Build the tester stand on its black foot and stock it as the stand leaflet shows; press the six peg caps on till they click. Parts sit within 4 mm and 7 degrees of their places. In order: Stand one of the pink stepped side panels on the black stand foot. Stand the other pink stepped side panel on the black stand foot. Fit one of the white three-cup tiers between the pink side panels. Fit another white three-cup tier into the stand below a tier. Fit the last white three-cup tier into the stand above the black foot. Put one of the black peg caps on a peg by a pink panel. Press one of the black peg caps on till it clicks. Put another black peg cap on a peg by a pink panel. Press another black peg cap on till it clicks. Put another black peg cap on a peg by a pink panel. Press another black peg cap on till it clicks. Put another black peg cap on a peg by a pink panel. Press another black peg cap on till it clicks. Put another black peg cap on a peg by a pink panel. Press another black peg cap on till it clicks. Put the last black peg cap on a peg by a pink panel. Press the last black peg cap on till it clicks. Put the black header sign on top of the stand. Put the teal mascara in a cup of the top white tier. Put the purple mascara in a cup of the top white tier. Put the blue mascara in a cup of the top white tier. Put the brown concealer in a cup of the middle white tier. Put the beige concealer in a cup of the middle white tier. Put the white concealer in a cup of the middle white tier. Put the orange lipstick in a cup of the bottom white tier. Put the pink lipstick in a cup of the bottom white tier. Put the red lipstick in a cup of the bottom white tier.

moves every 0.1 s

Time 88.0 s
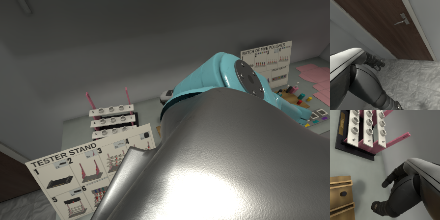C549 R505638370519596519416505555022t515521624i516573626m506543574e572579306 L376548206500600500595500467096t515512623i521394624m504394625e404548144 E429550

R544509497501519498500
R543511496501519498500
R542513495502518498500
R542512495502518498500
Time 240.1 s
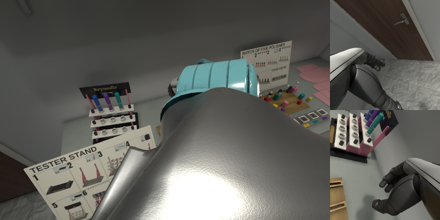C549 R514634383501600504414499552029t515525624i521569625m504569625e544603304 L376548206500600500595500467096t515512623i521394624m504394625e404548144 E429550

R554511503500511499500e512497490
R555512504500511499500e510496492
R555514504500511499500
R554514503500511499500
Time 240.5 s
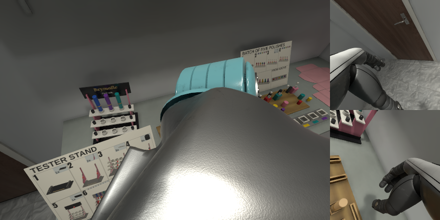C549 R537639385502600503424499565029t515525624i521569625m504569625e549601300 L376548206500600500594500467096t515512623i521394624m504394625e404548144 E429550

R554515503500511499500
R553515504500511499500
R551517505501511499500
R548519504501510499500
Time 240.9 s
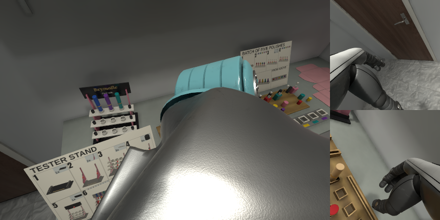C549 R559646386503600503435500576029t515525624i521569625m504569625e554598301 L376548206500600500594500467096t515512623i521394624m504394625e404548144 E429550

R538519503500508499500
R524518502500505499500
R511513501500503499500
R503506500
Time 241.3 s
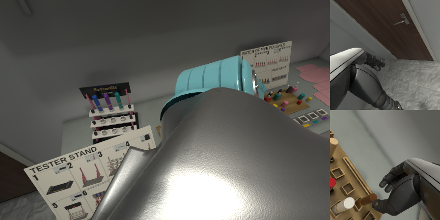C549 R571653387503600503442500581029t515525624i521569625m504569625e556595305 L376548206500600500595500467096t515512623i521394624m504394625e404548144 E429550

hold
hold
hold
R499506501
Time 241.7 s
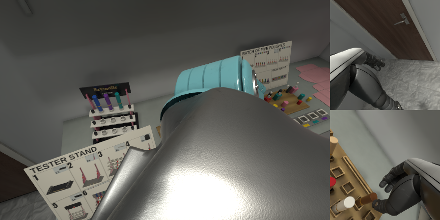C549 R571653387504600503442500581029t515525624i521569625m504569625e556596305 L376548206500600500595500467096t515512623i521394624m504394625e404548144 E429550

R499512501
R498518502
R499521502
R499518501
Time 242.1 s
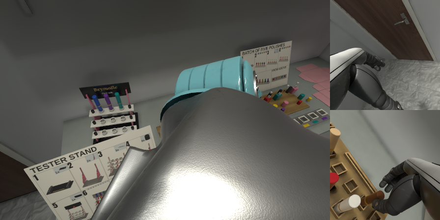C549 R571661388504600502442500581029t515525624i521569625m504569625e554596307 L376548206500600500595500467096t515512623i521394624m504394625e404548144 E429550

R500512500
R500506499
hold
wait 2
Rt500505500i500495500m500495500
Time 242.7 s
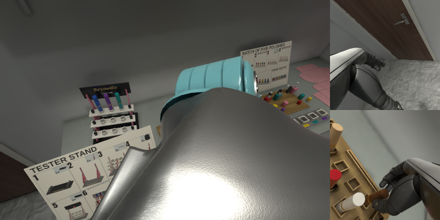C549 R570663387504600503442500581029t515525624i521569625m504569625e554596308 L376548206500600500595500467096t515512623i521394624m504394625e404548144 E429550

hold
Rt500505500i500495500m500495500
Rt500505500i500495500m500494500
Ri500495500m500494500
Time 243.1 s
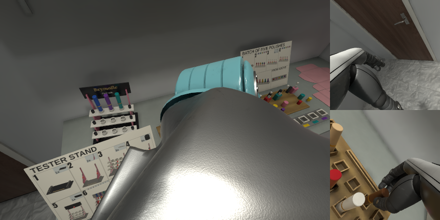C549 R570663387504600503442500581017t516530624i521563625m504562626e554596308 L376548206500600500595500467096t515512623i521394624m504394625e404548144 E429550

Rt499504500i500495500m500494500
Rt500501500i500499500m500499500
Rt500508498i499497499m501498499
Rt501514495i499493497m501497497
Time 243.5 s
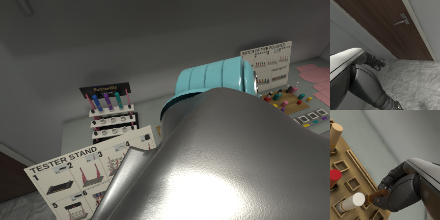C549 R570663387504600503442500581014t515531625i521561626m504560626e554596308 L376548206500600500595500467096t515512623i521394624m504394625e404548144 E429550

Rt501517494i499490496m501495497
Rt501515495m500494497
Rt501515495m500493497
Ri499490497
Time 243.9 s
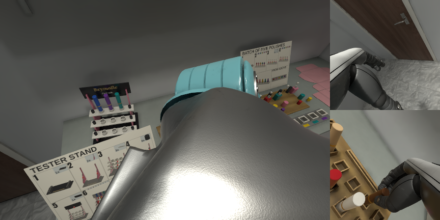C549 R570664387504600503442500581011t516533624i521560625m504560625e554596308 L376548206500600500595500467096t515512623i521394624m504394625e404548144 E429550

Rm500493498
hold
R500499500
R500493501
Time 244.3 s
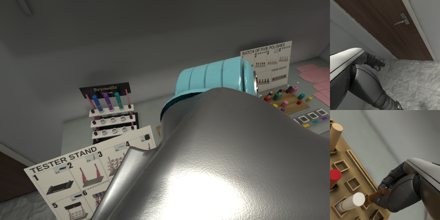C549 R570663387504600503442500581011t516533624i521560625m503559626e554596308 L376548206500600500595500467096t515512623i521394624m504394625e404548144 E429550

R500485500
R499476500500499500500e502502492
R497471499
R490470498500497500500
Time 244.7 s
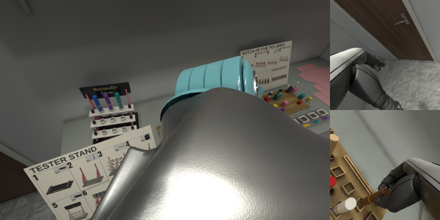C549 R570654388504600503441500581011t516533624i521560625m503559626e555596305 L376548206500600500595500467096t515512623i521394624m504394625e404548144 E429550

R480472497500495500500
R470478496500493500500
R463483496500491501500
R457487494500489501500
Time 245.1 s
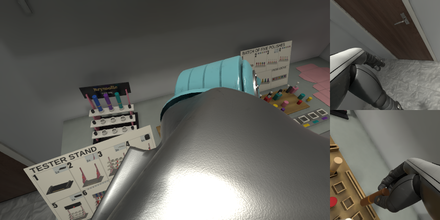C549 R559644386504600504434500575011t516533624i521560625m503559626e554598301 L376548206500600500595500467096t515512623i521394624m504394625e404548144 E429550

R452489493500488501500
R449491492500487501500
R447493492500486501500e486508499
R446494492500486501500
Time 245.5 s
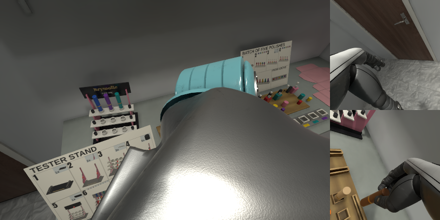C549 R537640383503600505421500561011t516533624i521560625m503559626e550601299 L376548206500600500595500467096t515512623i521394624m504394625e404548144 E429550

R446495493499486501500
R446495493499486500500
R445494493500486501500
R444494492500486501500
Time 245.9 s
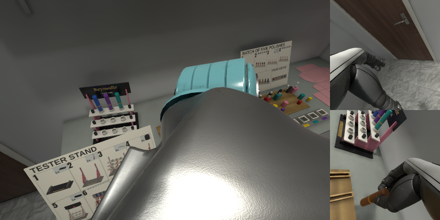C549 R514638380502600505410500544011t516533624i521560625m503559626e545603301 L376548206500600500595500467096t515512623i521394624m504394625e404548144 E429550

R443494492500486501500e481505512
R443494492500486501500e479505513
R444493491500486501500e479503514
R446494490500487501500e480502515
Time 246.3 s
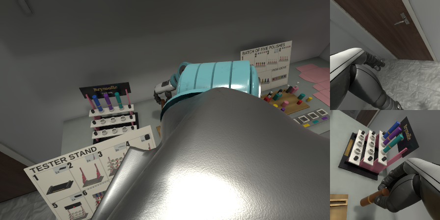C549 R490636376500600505403499525011t516533624i521560625m503559626e536605307 L376548206500600500595500467096t515512623i521394624m504394625e404548144 E429550

R447494490500486501500e478501515
R448495490500486501500
R448495492500486500500
R448496491500487500500
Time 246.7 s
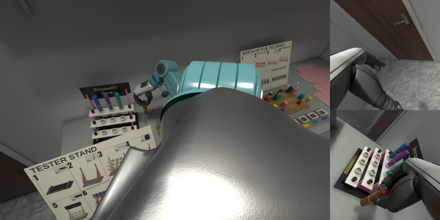C549 R468634373499600505400499505011t516533624i521560625m503559626e527605314 L376548206500600500595500467096t515512623i521394624m504394625e404548144 E429550

R448496492500487501500
R448500494500487501500
R451504496500488501500
R464508498500492501500
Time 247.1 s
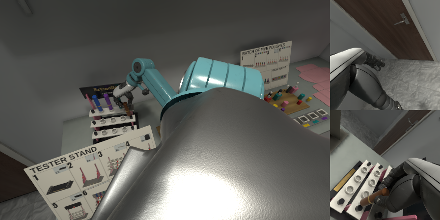C549 R444634370498600504401499485011t516533624i521560625m503559626e512602323 L376548206500600500595500467096t515512623i521394624m504394625e404548144 E429550

R478510498500495501500e482499502
R491508499t500515496m501493497
R497503499
hold
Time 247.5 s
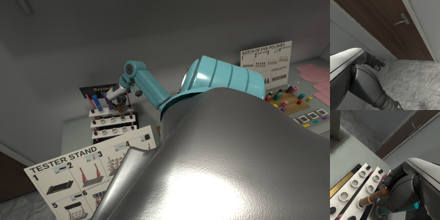C549 R440636370497600504402498482011t515533624i521559625m503559626e509602323 L376548206500600500595500467096t515512623i521394624m504394625e404548144 E429550

hold
hold
R500503501
R500506501500500501500
